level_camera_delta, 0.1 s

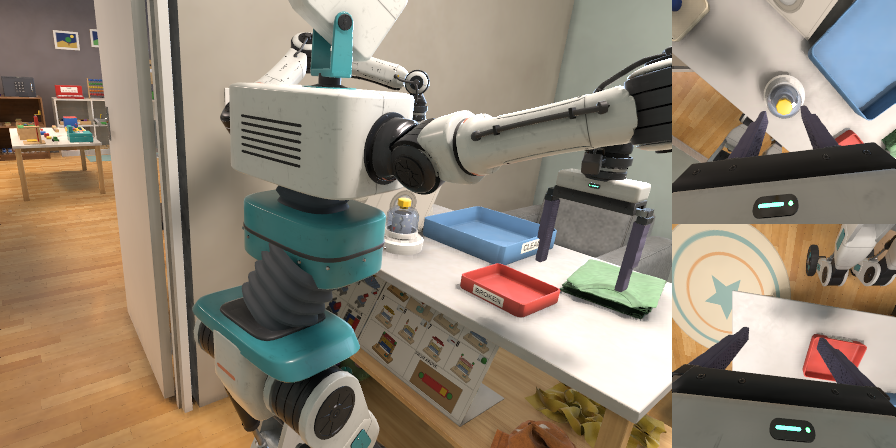R 448 297 711, 0 100 0, -59 0 80, 128. L 210 260 1193, 0 100 0, 100 0 0, 62. Base. Camera 460, 2 32 95, 100 -5 0

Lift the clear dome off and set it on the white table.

R500500500 L500508499500545500500 B500500500
